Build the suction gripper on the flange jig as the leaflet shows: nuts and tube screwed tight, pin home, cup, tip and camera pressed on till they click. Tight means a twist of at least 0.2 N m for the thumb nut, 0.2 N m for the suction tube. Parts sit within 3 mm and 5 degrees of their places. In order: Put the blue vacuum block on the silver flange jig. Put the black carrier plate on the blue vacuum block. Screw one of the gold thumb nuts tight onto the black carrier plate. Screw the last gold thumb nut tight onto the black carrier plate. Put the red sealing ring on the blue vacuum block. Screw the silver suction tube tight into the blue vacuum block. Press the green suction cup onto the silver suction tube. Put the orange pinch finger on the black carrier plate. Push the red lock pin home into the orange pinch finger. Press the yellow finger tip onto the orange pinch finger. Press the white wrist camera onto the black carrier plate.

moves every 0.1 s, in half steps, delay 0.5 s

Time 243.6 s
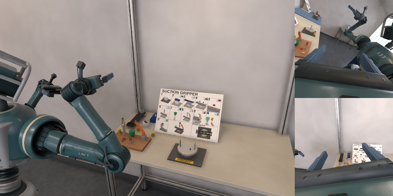C523 R443573492528507596594479474110e463633423 L360617561568507427432467434110e281666566

hold
R500494500 L500494500
R500480500e500480498 L500480500e500482500
R500464500e500464500 L500464500e500464500
R500454500e500454500 L500454500e500454500
R500454500e499452496 L500454500e500454502
R500458500e500458500 L500458500e500458500
R500472500e501474511 L500470500e499468496
R500488500
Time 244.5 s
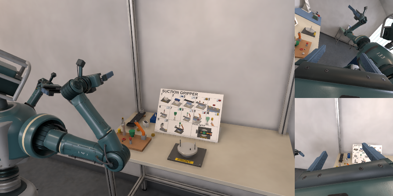C523 R443570492528507596594479474110e463631422 L360614561568507427432467434110e281664566

hold
hold
hold
hold
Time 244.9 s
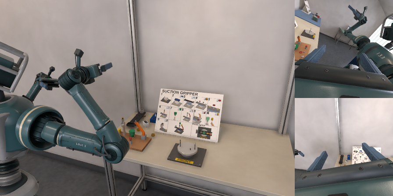C523 R443560492528507596594479474110e463622422 L360605561568507427432467434110e281655566

L500500500
L500504498504500501500
L503512497514498502500e488488507
L505522497528498503500e478474513
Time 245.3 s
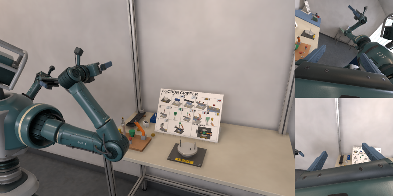C523 R443560492528507596594479474110e463620423 L360604561568507427432467434110e281653566

L504536499542498505500e469464517
L501548502554498508500e460452521
L495560511563498510500e451444520
L484570523573502513500e442436516
L468578535579506514500e435428510
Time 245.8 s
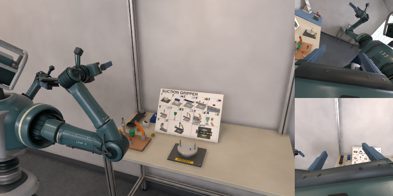C523 R443560492528507596594479474110e463620423 L360606560568513428433471432110e280652567

L450580549584512520500e427424502
L432578563583516523500e423420493
L412572570580520527500e420418481
L394564574576522532500e417426468
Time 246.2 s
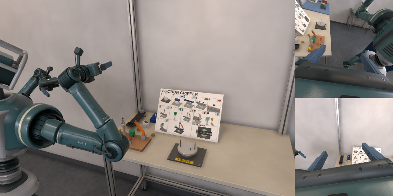C523 R443560492528507596594479474110e463620423 L360617562567545441435497424110e272642570

L381554570570524534500e422434457
L374544563560526538500e423444447
L371536553550526540500e430456443
L374528542540524537500e437464440
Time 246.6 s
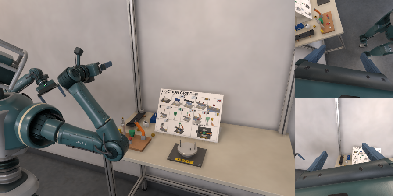C523 R443560492528507596594479474110e463620423 L348634573553581474426529439110e257626571

L383524528532522535500e444476436
L397518517525520531500e453482440
L413516509518518527500e464486449
Re497498495 L431512503513514522500e472494456
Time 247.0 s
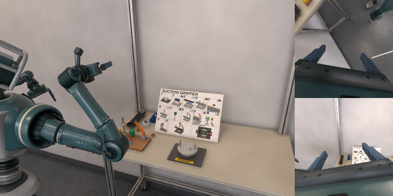C523 R443559492528507596594479474110e463620423 L323645587528595511410530469110e240612562

L449510499508510517500e479498468
L468506498503506511500e487500480
L482504497500504506500e494502490
hold
